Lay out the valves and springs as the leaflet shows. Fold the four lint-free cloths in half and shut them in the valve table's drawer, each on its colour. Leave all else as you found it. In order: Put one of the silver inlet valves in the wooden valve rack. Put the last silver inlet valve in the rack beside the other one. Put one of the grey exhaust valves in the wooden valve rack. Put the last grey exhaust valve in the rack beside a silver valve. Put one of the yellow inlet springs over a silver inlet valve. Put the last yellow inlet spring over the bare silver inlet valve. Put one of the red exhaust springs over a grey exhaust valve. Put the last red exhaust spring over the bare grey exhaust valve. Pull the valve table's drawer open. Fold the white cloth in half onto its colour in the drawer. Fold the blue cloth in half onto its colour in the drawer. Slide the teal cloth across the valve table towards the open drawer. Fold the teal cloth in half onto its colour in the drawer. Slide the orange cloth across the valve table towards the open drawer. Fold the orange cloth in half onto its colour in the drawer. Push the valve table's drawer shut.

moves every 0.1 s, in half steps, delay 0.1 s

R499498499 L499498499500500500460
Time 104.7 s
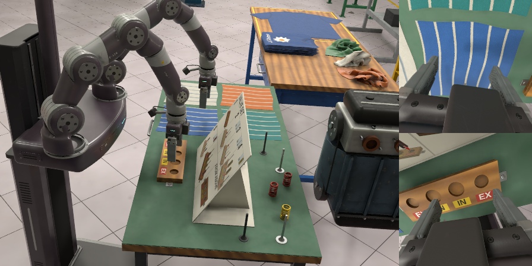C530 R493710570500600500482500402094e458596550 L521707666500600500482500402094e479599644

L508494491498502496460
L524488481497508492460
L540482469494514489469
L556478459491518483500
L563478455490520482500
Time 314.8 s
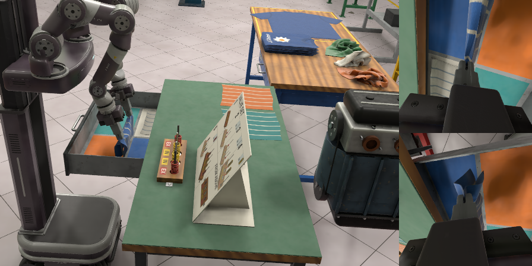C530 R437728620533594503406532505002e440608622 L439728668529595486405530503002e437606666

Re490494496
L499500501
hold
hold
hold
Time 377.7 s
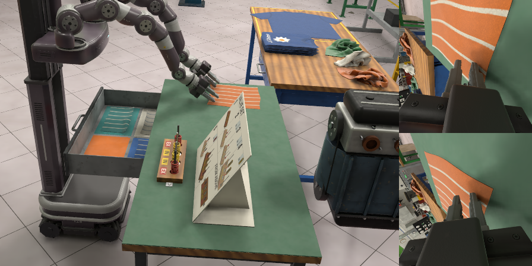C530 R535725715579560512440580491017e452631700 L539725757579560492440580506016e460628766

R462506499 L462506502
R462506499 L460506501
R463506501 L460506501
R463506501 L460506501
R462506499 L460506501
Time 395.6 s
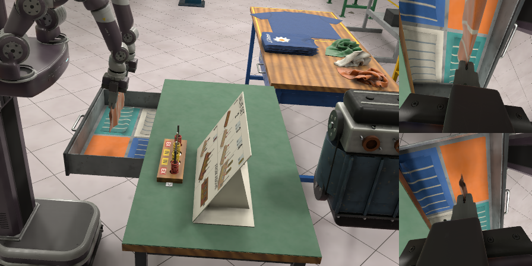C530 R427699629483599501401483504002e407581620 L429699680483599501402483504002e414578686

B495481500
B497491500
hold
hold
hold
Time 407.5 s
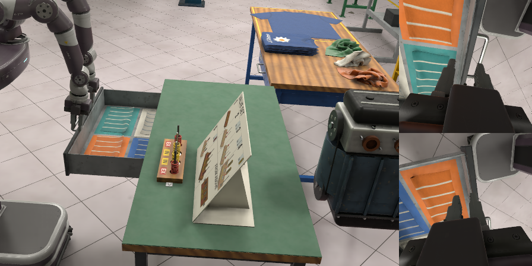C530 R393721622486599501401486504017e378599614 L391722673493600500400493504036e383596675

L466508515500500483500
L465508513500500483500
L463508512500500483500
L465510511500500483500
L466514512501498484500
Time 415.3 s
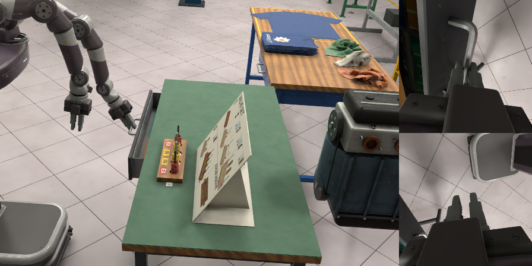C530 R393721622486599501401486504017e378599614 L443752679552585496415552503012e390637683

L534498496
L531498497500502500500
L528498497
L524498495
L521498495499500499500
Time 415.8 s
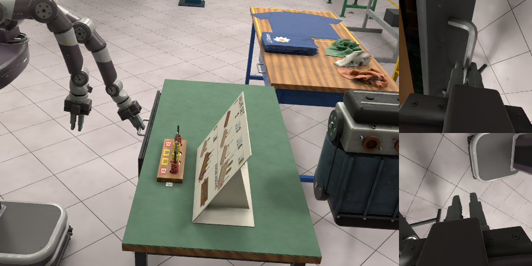C530 R393721622486599501401486504017e378599614 L452752679551586495414552503012e391640683

L518498495
L514498497
L511498497
L510498496
hold
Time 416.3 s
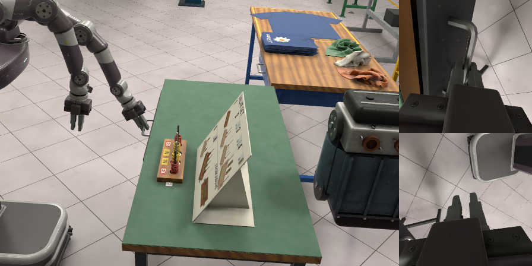C530 R393721622486599501401486504017e378599614 L457752679551586495414551503012e392642683

hold
hold
L503498497
L506498497
L510498496
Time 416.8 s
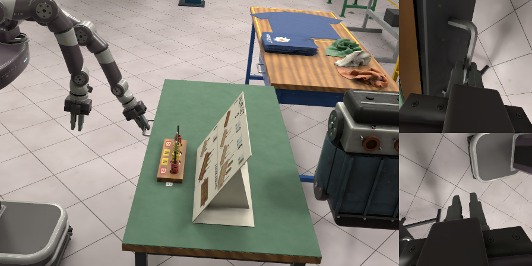C530 R393721622486599501401486504017e378599614 L457752679552586495414552503012e392642683

L510498496
L510498496
L508498497
L508498497
L508498497
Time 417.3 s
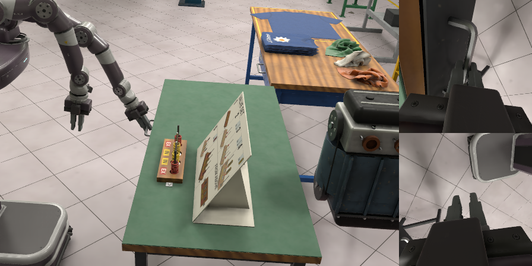C530 R393721622486599501401486504017e378599614 L460752678551586495414552503012e393644683

L507498496
L507498496
L504498496
L501498496
L501498496
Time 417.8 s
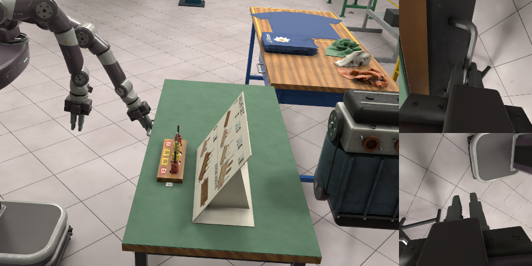C530 R393721622486599500401486504017e378599614 L462752678552586495414552503012e393644683

hold
L501498496
hold
L504496496
L506496494
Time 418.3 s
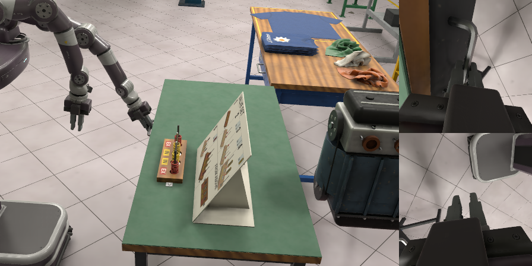C530 R393721622486599500401486504017e378599614 L463752678552586495414552503012e394645683

L499498499500500500500
L498498496
hold
hold
hold
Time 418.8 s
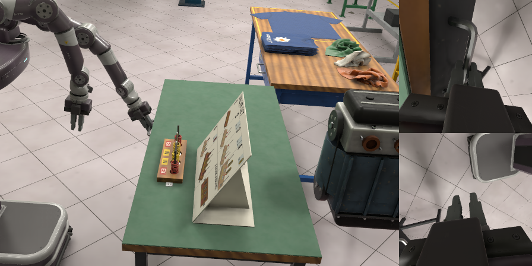C530 R393721622486599501401486504017e378599614 L463752678551586495414551503012e394645683

hold
L499498499
hold
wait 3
L499498499500500500522
hold
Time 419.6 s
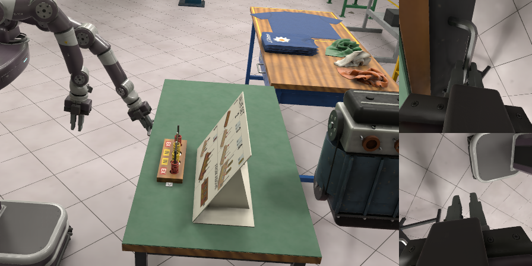C530 R393721622486599501401486504017e378599614 L463752678551586495414551503012e394645683

hold
hold
hold
hold
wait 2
L494494497
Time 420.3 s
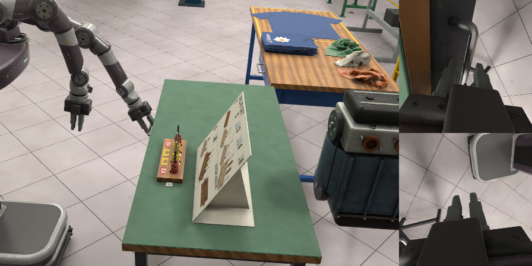C530 R393721622486599501401486504017e377599614 L463752678551586495414551503034e394645683

L490486499
L487478499499500499500
L482472499
L480468500
L479464499
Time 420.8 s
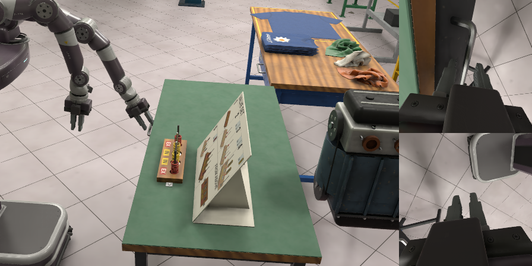C530 R393721622486599501401486504017e378599614 L460746679552585494415552503034e393637684

L473464499
L463468501501500501500
L449466501503500506500
L436460503503500506500
L445464503503500506500
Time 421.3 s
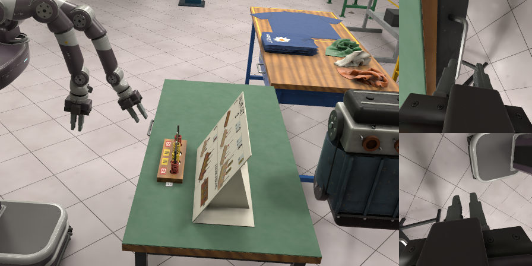C530 R393721622486599501401486504017e378599614 L450738679550586496414550503034e392626683

L469482501
hold
hold
hold
hold
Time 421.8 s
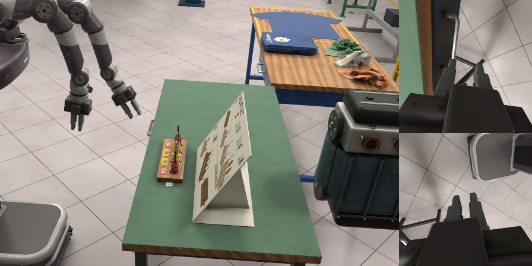C530 R393721622486599501401486504017e378599614 L445735679548587497413548504034e390620683

hold
L499496499
hold
L500498497
hold
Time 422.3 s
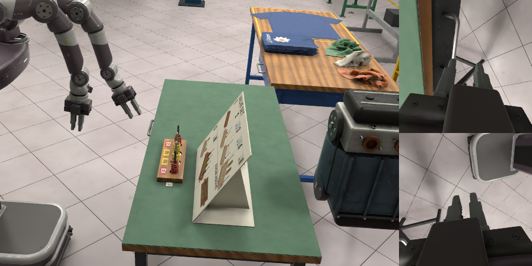C530 R393721622486599501401486504017e378599614 L445734679548587497413548504034e390619683

hold
R497498500500500500540 L465482502501498501540
R497498500500500500540 L431468506502498504540
R497498500500500500540 L417466506502500507534
R499498499500500500522 L415472507500500508500
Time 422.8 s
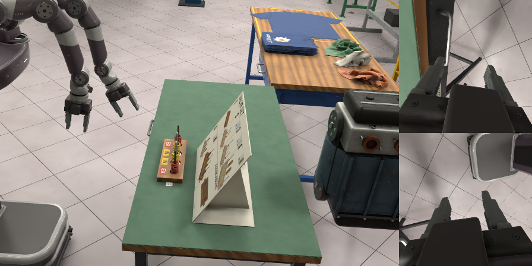C530 R393721622486599500401486504057e378599614 L436730680547588497412547504079e388614683

L415472507500500508500
L417470506500500508500
L424474504500500508500
L434478503500500508500
L448484503
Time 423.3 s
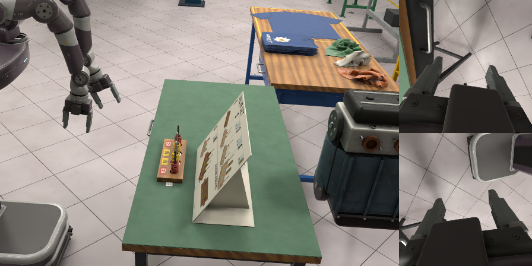C530 R393721622486599500401486504080e378599614 L415723682541591498409541504079e382602684

L460490504502500504500
L477496500500500503500
hold
L497498500
hold
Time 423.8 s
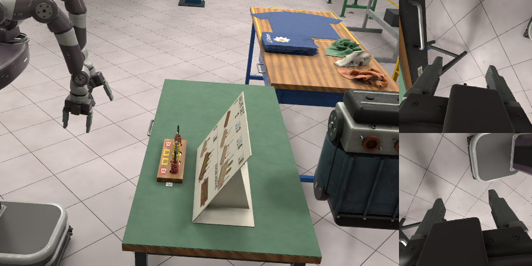C530 R393721622486599500401486504080e378599614 L408721682538592498408539504079e379598684

hold
hold
hold
hold
hold
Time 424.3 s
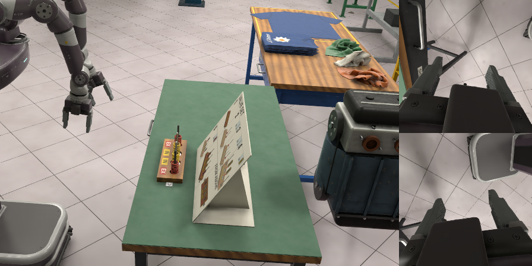C530 R393721622486599500401486504080e378599614 L408721682538592498408538504079e379598684

hold
hold
hold
hold
hold
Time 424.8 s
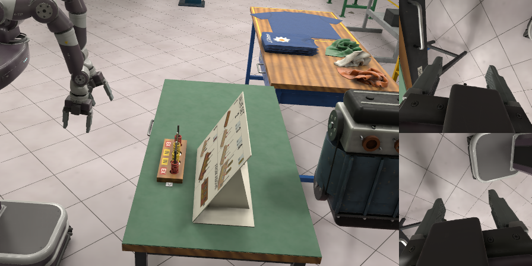C530 R393721622486599500401486504080e378599614 L408721682538592498408538504079e379598684

done
